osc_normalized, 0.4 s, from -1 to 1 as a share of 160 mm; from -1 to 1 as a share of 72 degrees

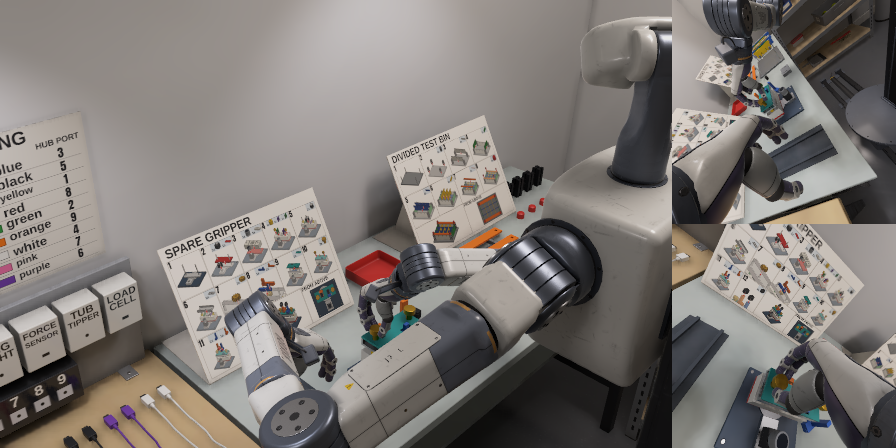R 478 59 131, -1 0 -100, 99 -12 0, 18, tips 15 31 124, 23 64 125, 6 64 125, -10 43 56, -22 42 51. L 416 297 168, 0 0 -100, -8 100 0, 67, tips 15 -6 124, 24 -88 126, 7 -88 126, -10 -40 66, -22 -39 59. Base. Camera -325 947 1059, 63 -60 -50, -69 -72 0

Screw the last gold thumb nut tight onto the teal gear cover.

[0.094, 0.009, -0.010, -0.009, -0.063, 0.025, 0.41, -0.010, -0.124, 0.023, 0.008, 0.089, 0.014, 0.000, 0.082, 0.015, 0.000, -0.004, 0.006, 0.000, 0.000, 0.000, 0.000, 0.000, 0.000, 0.000, 0.000, 0.000, -0.40, 0.000, 0.000, 0.000, 0.000, 0.000, 0.000, 0.000, 0.000, 0.000, 0.000, 0.000, 0.000, 0.000, 0.000, 0.000, 0.000, 0.000, 0.000]
